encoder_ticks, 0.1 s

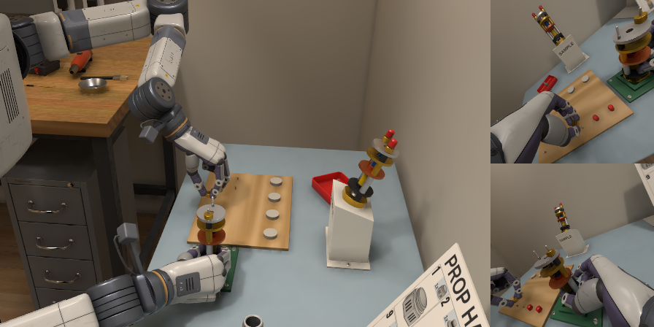R joints 21 50 -40 106 94 -16 27, 539 -107 864, 5 93 -36, 99 -1 12, 8, tips 22 30 124, 17 63 125, 6 43 72, -10 40 64, -21 39 58. L joints 97 34 -109 122 47 -76 98, 501 78 875, 2 -1 -100, -100 0 -2, 5, tips 15 -38 124, 24 -58 125, 6 -58 125, -10 -42 56, -22 -41 51. Torso joints 629. Base. Camera 677 -840 1475, -9 86 -50, 99 11 1
2289,2617,1591,3258,3120,1863,2359,8,22,30,124,17,63,125,6,43,72,-10,40,64,-21,39,58,3148,2437,805,3437,2580,1189,3166,5,15,-38,124,24,-58,125,6,-58,125,-10,-42,56,-22,-41,51,629,0,0,2048

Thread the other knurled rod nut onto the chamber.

2289,2612,1583,3245,3116,1855,2355,8,15,30,124,15,63,125,6,43,72,-10,40,64,-21,39,58,3185,2411,846,3419,2653,1160,3136,0,16,-50,120,22,-51,123,6,-52,123,-11,-44,55,-21,-41,51,628,0,0,2048
